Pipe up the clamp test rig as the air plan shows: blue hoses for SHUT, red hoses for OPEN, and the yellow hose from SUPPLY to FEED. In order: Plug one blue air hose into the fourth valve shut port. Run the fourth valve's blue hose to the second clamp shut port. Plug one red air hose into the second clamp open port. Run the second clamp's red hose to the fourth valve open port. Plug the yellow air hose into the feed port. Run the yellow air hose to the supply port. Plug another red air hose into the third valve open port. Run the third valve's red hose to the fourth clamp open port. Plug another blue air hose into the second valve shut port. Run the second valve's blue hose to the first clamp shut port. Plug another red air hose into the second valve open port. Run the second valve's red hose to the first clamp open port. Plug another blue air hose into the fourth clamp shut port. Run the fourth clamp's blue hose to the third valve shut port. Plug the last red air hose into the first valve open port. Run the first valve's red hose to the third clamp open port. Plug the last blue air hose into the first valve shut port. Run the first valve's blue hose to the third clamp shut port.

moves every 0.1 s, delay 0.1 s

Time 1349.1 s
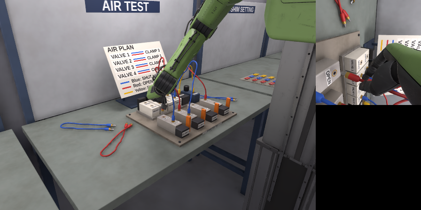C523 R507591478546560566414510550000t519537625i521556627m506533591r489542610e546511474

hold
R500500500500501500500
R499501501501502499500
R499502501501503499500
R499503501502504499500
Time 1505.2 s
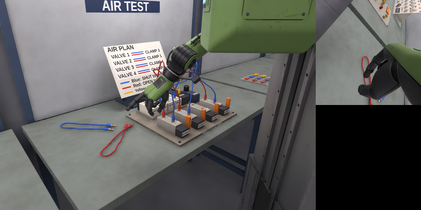C523 R499583435491592538416514447002t519532625i521564625m506533591r483645597e574504473

R494505510508501501500
R494506511509501500500
R493507512509502499500
R492507513510502498500
R491508514510501497500
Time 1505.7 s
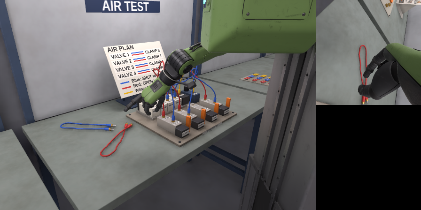C523 R496586441492585551414521453002t519532625i521564625m506533591r483645597e579515464

R490508513510500496500
R489508513510500494500
R490509512510499493500
R490509512509498492500
R490509512508498491500
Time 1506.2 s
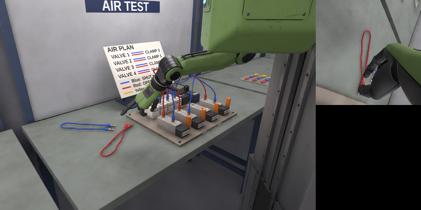C523 R492591449500574567417537458002t519532625i521564625m506533591r483645597e578531452

R490509512508498490500
R490509511507497489500
R491509511506496489500
R491508511506496488500
R491508511505496486500
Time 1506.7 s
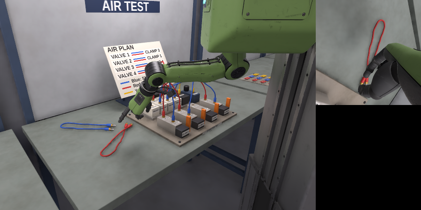C523 R487595456509563577428558461002t519532625i521564625m506533591r483645597e568542443

R491508510504495486500
R491508510503494486500
R492508509502494486500
R493507508501495486500
R493507508501495486500
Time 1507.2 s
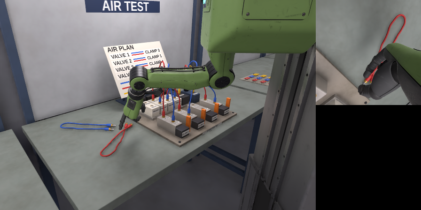C523 R482600461516554583450577460002t519532625i521564625m506533591r483645597e555549438

R493507508500494486500
R494506507499493486500
R494505507499493486500
R494505507498494486500
R494505507497494486500
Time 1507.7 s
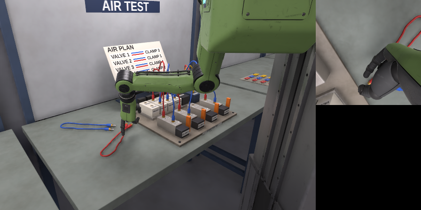C523 R479603466520549585478587456002t519532625i521564625m506533591r483645597e542552435

R495505506497493486500
R495504506496493487500
R495504506496493487500
R495503506495493487500
R495503505494493487500
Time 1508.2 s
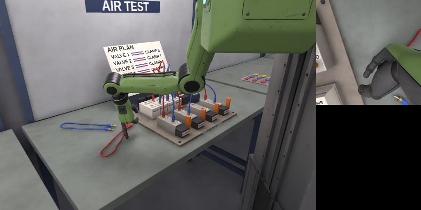C523 R476605470522548585507586449002t519532625i521564625m506533591r483645597e530552434

R498505506494493487500
R500505509494493487500r503504496
R504504512494493486500r504507493
R507504513493492486500r505510489
R508502513493492487500r502511486
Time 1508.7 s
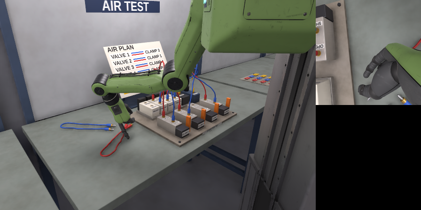C523 R470607471523554581532574441002t519532625i521564625m506533591r484642601e516549432

R506500512493492488500r497504494
R502498510492492490500r495502497
R499498507491492491500r496498502
R498499506490492491500r498499502
R498500505490493492500r500496505
